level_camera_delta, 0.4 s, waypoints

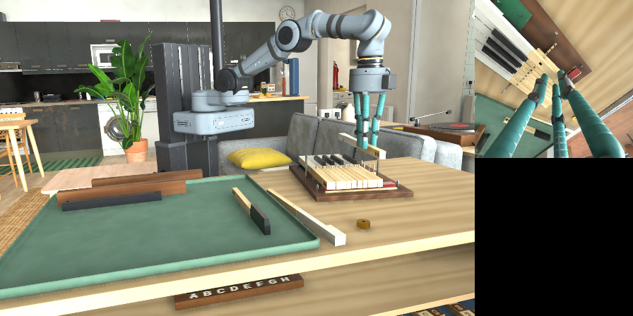R 345 177 950, -1 100 0, 100 1 3, 25. Base. Camera 303, -1 21 98, 100 4 0

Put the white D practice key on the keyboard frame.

R514523502501498499491 B500500500
